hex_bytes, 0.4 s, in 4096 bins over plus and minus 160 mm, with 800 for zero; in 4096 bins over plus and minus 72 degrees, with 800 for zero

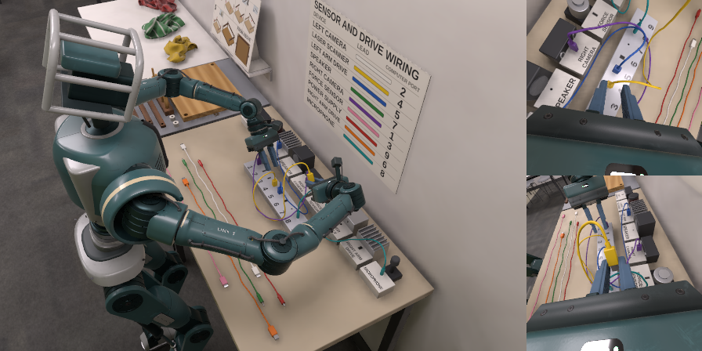R 151 982 980, -42 50 76, 88 2 47, 16. L 25 1046 1131, 33 82 -46, -75 -7 -66, 25. Base. Camera 1167, 0 70 72, 100 0 0

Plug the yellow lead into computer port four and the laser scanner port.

94F725A537FA7FF803FFF98B8C46B08E78C94D0CA9800800800
